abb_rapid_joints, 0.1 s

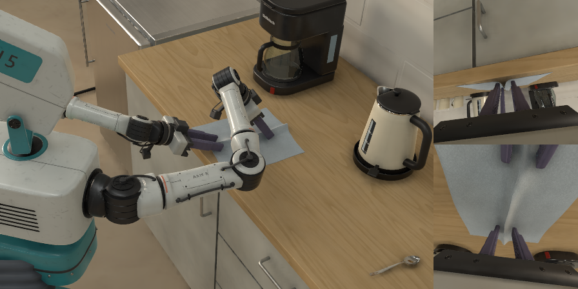R joints 85 56 -73 84 -127 95 -106, 594 -479 898, 34 -43 -84, 79 62 0, 35. L joints 91 -18 -99 74 -145 41 -109, 495 -349 898, 55 -70 -46, 79 62 0, 31. Torso joints 236. Camera -942 -681 2126, 75 17 -64, 25 -97 3
T_ROB_R: MoveAbsJ [84.8,55.9,-72.7,84.4,-126.7,94.9,-105.7], vmax, fine, tool0;
T_ROB_R: g_MoveTo 34.9;
T_ROB_L: MoveAbsJ [90.7,-17.7,-99.3,73.5,-144.7,41.1,-109.1], vmax, fine, tool0;
T_ROB_L: g_MoveTo 30.6;
Set_torso [236.2];

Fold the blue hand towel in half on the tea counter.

T_ROB_R: MoveAbsJ [84.5,55.9,-72.7,84.2,-126.3,94.9,-105.6], vmax, fine, tool0;
T_ROB_R: g_MoveTo 25.6;
T_ROB_L: MoveAbsJ [90.9,-18.0,-99.7,73.1,-143.3,41.1,-110.0], vmax, fine, tool0;
T_ROB_L: g_MoveTo 23.5;
